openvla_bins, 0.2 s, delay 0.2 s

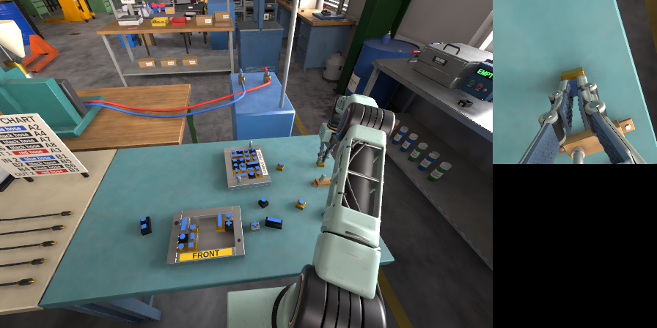R 365 -27 936, 0 70 71, 100 3 -2, 8. Base. Camera 702, 0 -69 -72

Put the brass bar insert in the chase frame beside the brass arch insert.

128 117 117 128 128 128 1 128 128 128
